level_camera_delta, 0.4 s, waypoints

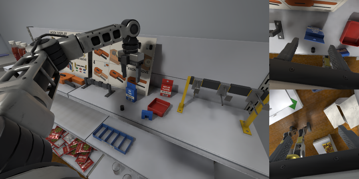R 519 134 -73, 0 100 0, 76 0 -65, 110. L -18 244 498, 0 100 0, 78 0 -62, 72. Base. Head 41 32. Camera 378, 0 53 85, 100 0 0

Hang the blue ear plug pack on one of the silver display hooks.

R500500500 L500557499500501500500 B500500500
